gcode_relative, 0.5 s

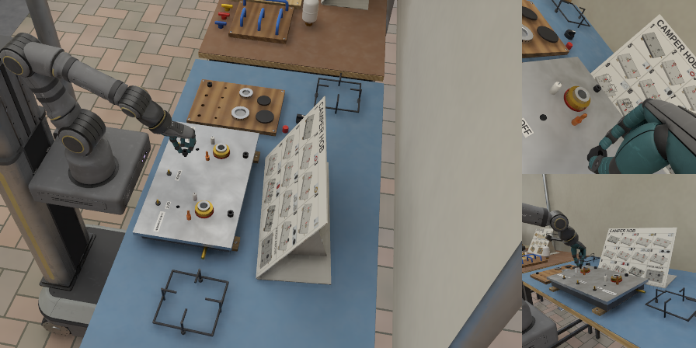R 361 -14 121, 1 1 -100, 98 18 1, 5, tips 13 27 104, 13 50 105, 6 38 53. Base. Camera 713 -1008 1229, -9 65 -76, 98 17 3

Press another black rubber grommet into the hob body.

G91 G1 X8.8 Y-101.3 Z-14.6 A0.1 B0.1 C-7.8 S0.0
